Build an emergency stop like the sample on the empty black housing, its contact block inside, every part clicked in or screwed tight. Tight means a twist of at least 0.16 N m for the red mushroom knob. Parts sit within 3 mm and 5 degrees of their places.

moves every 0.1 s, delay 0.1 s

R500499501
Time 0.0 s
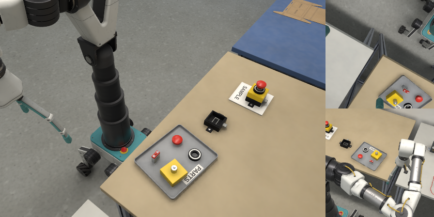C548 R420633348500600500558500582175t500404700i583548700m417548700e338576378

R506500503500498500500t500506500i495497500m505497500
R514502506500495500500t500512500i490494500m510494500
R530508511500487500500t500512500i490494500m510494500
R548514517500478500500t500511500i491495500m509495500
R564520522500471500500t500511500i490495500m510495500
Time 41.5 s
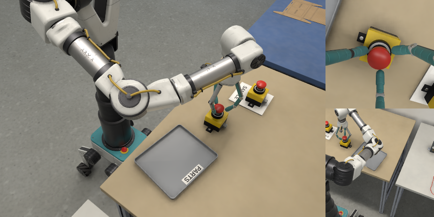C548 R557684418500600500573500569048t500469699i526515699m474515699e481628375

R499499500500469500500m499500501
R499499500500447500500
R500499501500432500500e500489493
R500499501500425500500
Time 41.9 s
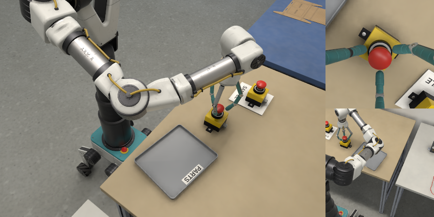C548 R557684417500600500527500596049t500468700i527515700m473515700e481625374

R500499501500423500500
R500499501500422500500
R499499501500422500500
R500499502500422500500
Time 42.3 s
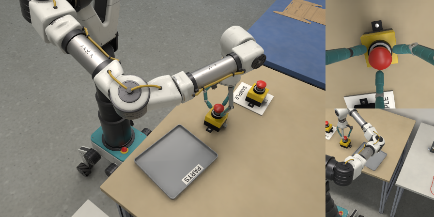C548 R557684417500600500446500584049t500468700i527515700m473515700e481621372

R500499502500422500500
R500499502500423500500
R499499501500423500500
R499499501500422500500
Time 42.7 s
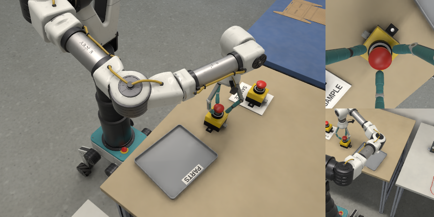C548 R557684418500600500404500527049t500468700i527515700m473515700e482617370

R499499501500422500500
R500499501500422500500
R500499501500422500500
R500499501500422500500e500494498
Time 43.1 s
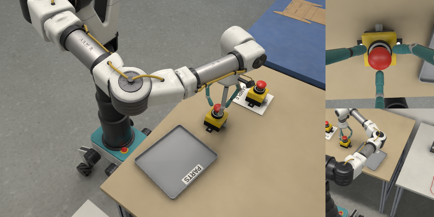C548 R557684417500600500423500437049t500468700i527515700m473515700e482613369

R500499501500422500500
R500499502500422500500
R500499502500422500500
R499498502500422500500
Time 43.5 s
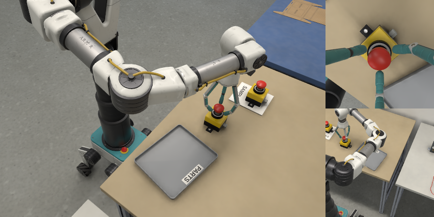C548 R557684418500600500486500401049t500468700i527515700m473515700e482611369

R499499501500422500500
R499499501500422500500
R500499501500422500500
R500499501500422500500
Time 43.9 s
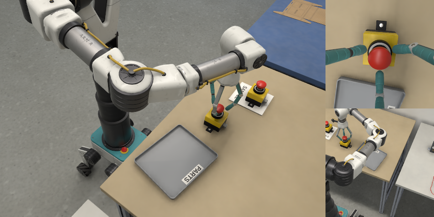C548 R557684417500600500565500424049t500468700i527515700m473515700e483608368

R500499502500422500500
R500499502500427500500t500504500i495498500m504498500
R500499501500439500500t500505500i495497500
R500499501500454500500t500505500i495497500m505497500
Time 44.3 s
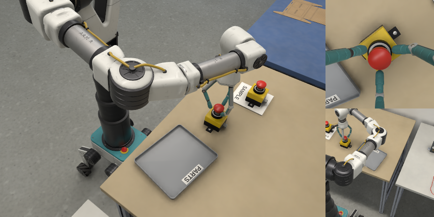C548 R557684418500600500600500493042t500472699i523514700m476514700e483606368

R500499501500473500500t500505500i496498500m504498500
Rt500506499i492496498m507496498
Rt500514496i481489493m518490494
Rt500519493i475484489m524486490
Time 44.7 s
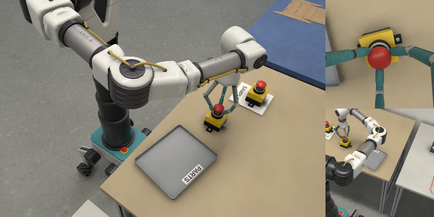C548 R557684417500600500599500517035t500476699i520512699m480511699e483605368

Rt500517494i477485491m522488492
R499499502499501500500t500516495i478486492m521489493
R499499502499519500500t500518494i475484490m524487491
R499499502500542500500t500519494
R500499501500563500500
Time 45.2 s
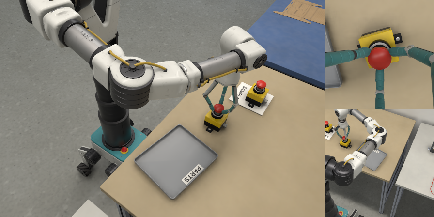C548 R557684417500600500600500493033t500477698i520512699m481511699e483605368

R500499501500574500500
R500499502500578500500e499511502
R500499502500579500500
R500499502500580500500
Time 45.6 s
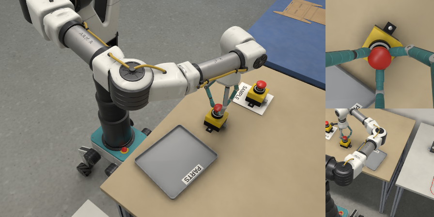C548 R557684417500600500561500421033t500477698i520512699m481511699e483608368

R500499501500580500500m525486490
R500499502500580500500t500522493i471482487m528484488
R500499502500580500500t500525492i467480485m532482486
R500499501500579500500t500522493i471482487m528484488
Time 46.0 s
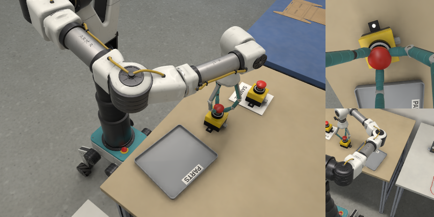C548 R557684418500600500480500402033t500477698i520512699m481511699e482611369

R500499501500579500500t500524492i467480485m532482486
R500499501500579500500
R500499501500580500500t500520494i473483489m526485490
R500499501500580500500t500523492i469481486m530483487
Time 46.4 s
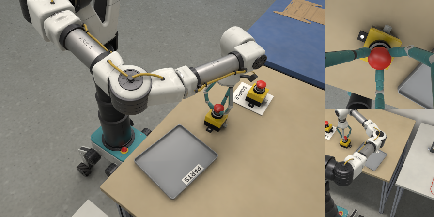C548 R557684418500600500413500451033t500477698i520512699m481511699e482613369

R500499501499580500500e498513503
R500499501499580500500i469480486
R500499501499580500500t500526491i466478484m534481485
R500499501500579500500t500527491i464477483m536480484
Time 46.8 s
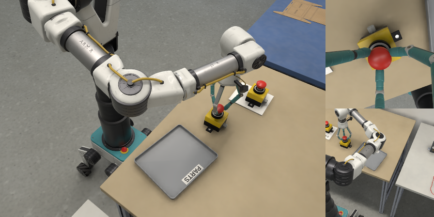C548 R557684418500600500403500525033t500477698i520512699m481511699e482617370

R500499501500579500500
R500499501500579500500
R500499501500580500500
R500499501499580500500t500524492i467479485m532482486
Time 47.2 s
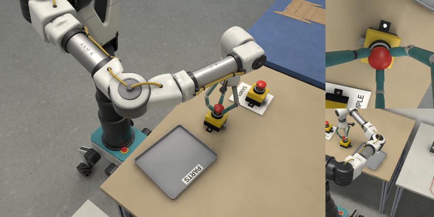C548 R557684418500600500455500590032t500477698i520512699m481512699e481621372

R499499501499580500500m531482486e498517507
R499499501499579500500
R499499501500578500500t500522493i470481487m528483488
R499499501500565500500t500509498i487492496m512493496
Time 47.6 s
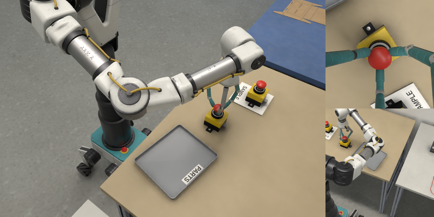C548 R557684418500600500539500592033t500477698i520512699m481512699e480626374

R499499501500547500500t500499500i501500500m500501500
R499499501499526500500t500499500i501501500m499501500
R500499502499512500500t500498500i501501500m499500500
Rt500498500i501501500m498500500
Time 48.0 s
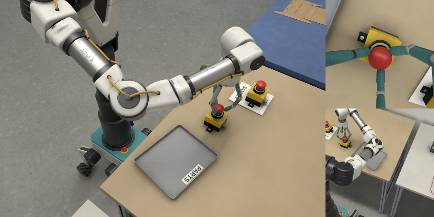C548 R557684417500600500573500569038t500475698i523513699m479514699e480628375

Rt500496500i503502500m496501500
Rt500495500i504503500m494502500
R500498501500500500500t500496501
R499498501500492500500
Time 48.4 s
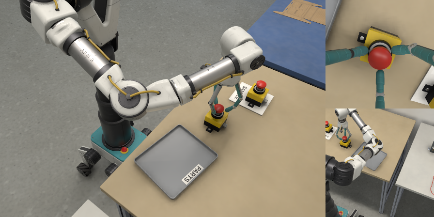C548 R557684417500600500573500568048t500470699i526515699m474515699e480628375

R499498502500472500500t500499501
R499499502500451500500
R500499502500436500500
R500499502500429500500m500500501
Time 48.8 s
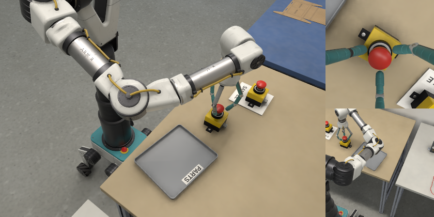C548 R557684418500600500531500595049t500469700i527516699m473516699e481626374

R500499501500427500500
R500499501500427500500
R500499501500427500500
R500499501500427500500
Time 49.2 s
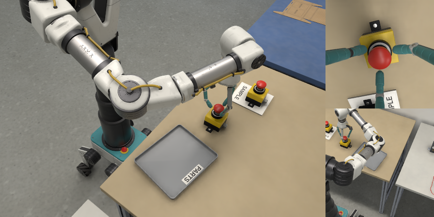C548 R557684418500600500463500593050t500469700i527516699m473516700e481621372

R500499501500427500500
R499499501500427500500
R499499501500427500500
R500499502500431500500t500504500i496498500m505497500e500493497
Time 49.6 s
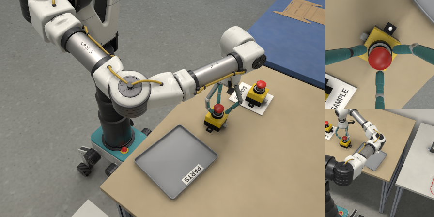C548 R557684417500600500408500539049t500469700i527516699m473516700e482617370

R500499502500441500500t500505500i496497500
R500499502500455500500t500505500i496497500m505497500
R499499502500473500500t500505500i496497500m504497500
R499499501t500501500i499500500m501499499
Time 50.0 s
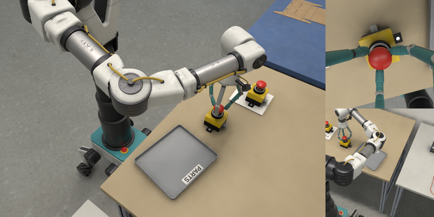C548 R557684418500600500401500485038t500475700i522513699m478512700e482615370

Rt500506498i491495498m510495497
R500499501t500518494i478487492m524487491
Rt500529489i466479484m536480484
R500499501500501500500t500529489i465479483m538479482
R500499501500515500500
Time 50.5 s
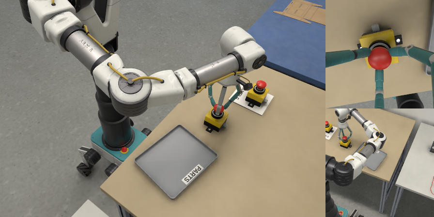C548 R557684418500600500402500481032t500478698i520512699m480511699e482615370

R500499502500534500500
R500499501500551500500t500527491
R499498501499560500500
R499498501499563500500
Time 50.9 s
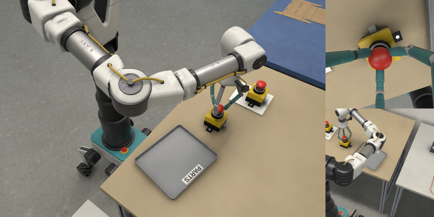C548 R557684418500600501401500516032t500478698i520511699m481512699e482617370

R499499502499563500500
R500499502500564500500
R500499502500563500500
R500499502500554500500e498512504
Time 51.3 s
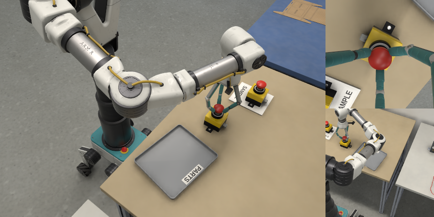C548 R557684418500600500434500575032t500478698i520511699m481512699e481620371

R499498502499541500500i464481484m536477483
R499498502500530500500
R500498502500524500500
R500499502500523500500
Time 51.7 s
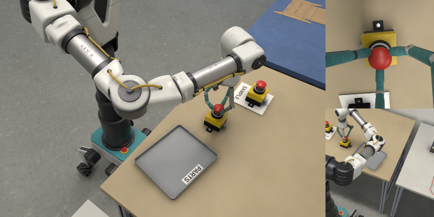C548 R557684417500600500477500597032t500478698i520511699m481511699e481622372

R500499502499522500500
R500499502499522500500
R500498502500522500500
R500498502500522500500
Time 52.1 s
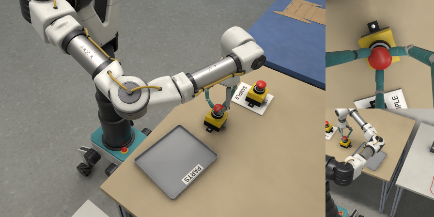C548 R557684417500600500498500600032t500478698i520511699m481511699e481623373

R500498502500522500500
R500498502500522500500i463483483m535477483
R499498502500522500500
R499498502500522500500i461484483m533476483
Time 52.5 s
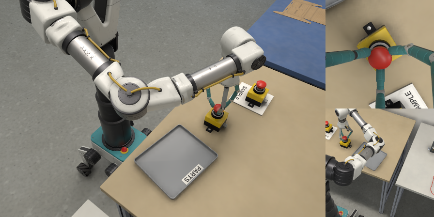C548 R557684418500600500522500598032t500478698i521510699m482512699e481625373

R499498502499522500500
R499498502499519500500
R499498502499515500500
R499498502500511500500i460486483m532474483
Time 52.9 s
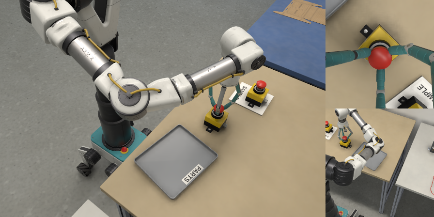C548 R557684417500600500544500590032t500478698i522509699m482513699e481626374

R499498502500509500500
R499499502500499500500
Ri460487483m532473483
hold
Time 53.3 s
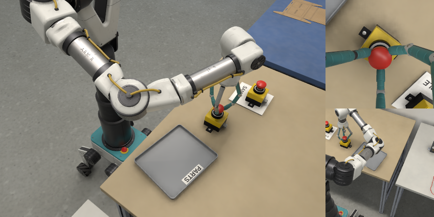C548 R557684417500600500548500588032t500478698i521510699m482512699e481626374

hold
hold
R500498501t500519494i472489490m523481490
Rt500506499i491497498m507494498
R500497501t500499500i501500500m499500500
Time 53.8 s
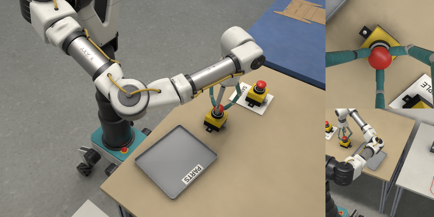C548 R557684417500600500545500589033t500477698i521511699m481512699e481626374

R500496501t500499500i501501500m499501500
R500492502t500498500i501501500m499501500
R500486502t500498500i501501500m498501500
R500471502t500494500i505503500m493503500
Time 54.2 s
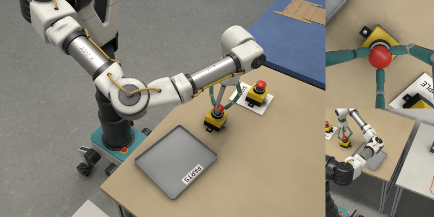C548 R557683418500600500546500589038t500475699i523512699m479513699e481625374

R499457501t500492500i506505500m492504500e507469492
R500446501t500494501e509452488
R499443501t500496501e508443486
R499452502i501501500m499500500e506449489
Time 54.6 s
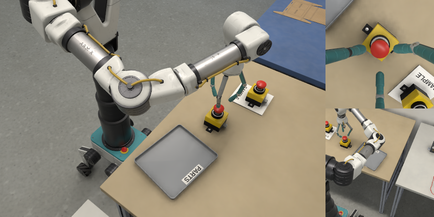C548 R557666417500600500546500589055t500466700i529517699m471517699e483613371

R499464502m499500500
R500479502
hold
R500496501
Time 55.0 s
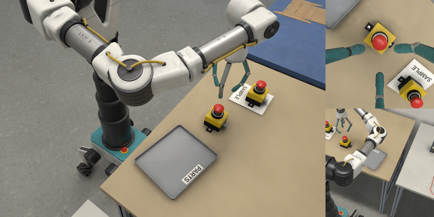C548 R557659418500600500546500589055t500466700i529517699m470517699e484604369

hold
hold
hold
hold
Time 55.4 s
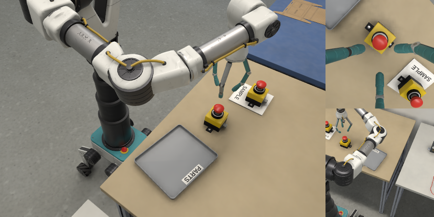C548 R557659417500600500546500589055t500466700i529517699m470517699e484604369

hold
hold
hold
hold
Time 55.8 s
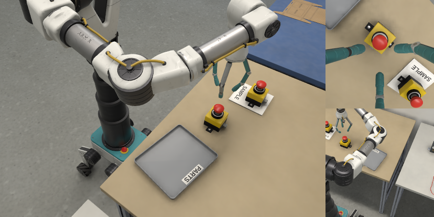C548 R557659417500600500546500589055t500466700i529517699m470517699e484604369

done
